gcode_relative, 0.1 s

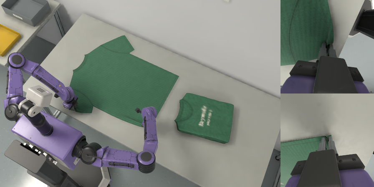R 446 -393 815, 0 0 -100, -100 0 0, 12. L 324 112 815, 0 0 -100, -100 0 0, 12. Base. Camera -165 -651 2582, 40 21 -89, 47 -88 1

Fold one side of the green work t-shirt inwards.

T1 G91 G1 X1.2 Y-0.1 Z0.0 A0.0 B0.0 C0.0 S7.7
T2 G91 G1 X1.3 Y0.0 Z0.0 A0.0 B0.0 C0.0 S7.5
